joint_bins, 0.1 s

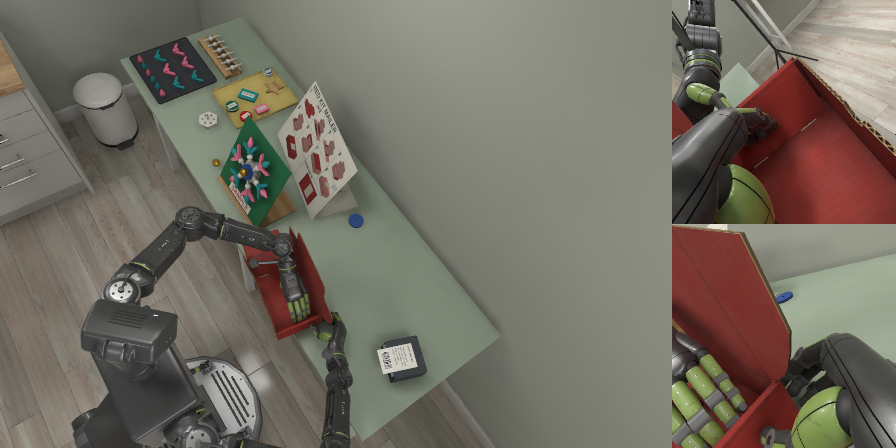R joints 81 49 -111 94 24 14 121, 512 -67 903, -16 87 -47, 97 22 7, 36, tips 14 21 125, 21 72 126, 4 72 125, -13 66 122, -28 69 109. L joints 73 32 -83 81 -61 64 111, 470 41 876, -4 -16 -99, 25 95 -16, 96, tips 15 23 117, 21 -117 118, 5 -116 119, -12 -116 116, -28 -115 95. Torso joints 397. Base. Camera 171 -390 2444, 34 33 -88, 82 -57 10

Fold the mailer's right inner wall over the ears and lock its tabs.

128 128 128 128 128 128 128 90 128 128 128 128 128 128 128 128 128 128 128 128 128 128 128 128 127 128 127 128 128 128 255 128 128 128 128 128 128 128 128 128 128 128 128 128 128 128 128 128 128 128
